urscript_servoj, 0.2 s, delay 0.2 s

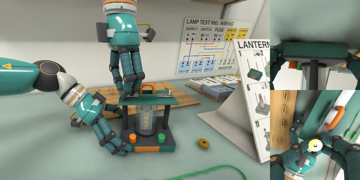R joints 102 46 -87 100 100 -78 -124, 435 -65 976, 0 0 -100, -95 -31 0, 21, tips 0 -20 145, 12 18 146, -12 18 146. L joints 69 34 -72 80 -67 51 25, 436 -63 844, -19 -69 -69, 96 -27 0, 103, tips 0 60 146, 12 -60 147, -12 -60 147. Torso joints 486. Base. Head -16 24. Camera 197 -25 1078, 88 -25 -41, -27 -96 0
servoj([1.7810, 0.7942, -1.5136, 1.7448, 1.7508, -1.3683, -2.1700]) # right
rq_move(212) # right
set_thumb([0.000, -0.020, 0.145]) # right
set_index([0.012, 0.018, 0.146]) # right
set_middle([-0.012, 0.018, 0.146]) # right
servoj([1.2014, 0.5981, -1.2609, 1.3976, -1.1768, 0.8926, 0.4362]) # left
rq_move(46) # left
set_thumb([0.000, 0.060, 0.146]) # left
set_index([0.012, -0.060, 0.147]) # left
set_middle([-0.012, -0.060, 0.147]) # left
set_torso([0.486])
set_base([0.000, 0.000, 0.0000])
set_head([-0.2780, 0.4186])

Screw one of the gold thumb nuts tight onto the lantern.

servoj([1.7811, 0.7940, -1.5147, 1.7461, 1.7511, -1.3668, -2.1248]) # right
rq_move(250) # right
set_thumb([0.000, -0.011, 0.142]) # right
set_index([0.012, 0.011, 0.144]) # right
set_middle([-0.012, 0.012, 0.144]) # right
servoj([1.2008, 0.5989, -1.2617, 1.3996, -1.1792, 0.8883, 0.4381]) # left
rq_move(76) # left
set_thumb([0.000, 0.023, 0.145]) # left
set_index([0.012, -0.028, 0.147]) # left
set_middle([-0.012, -0.028, 0.147]) # left
set_head([-0.2768, 0.4185])
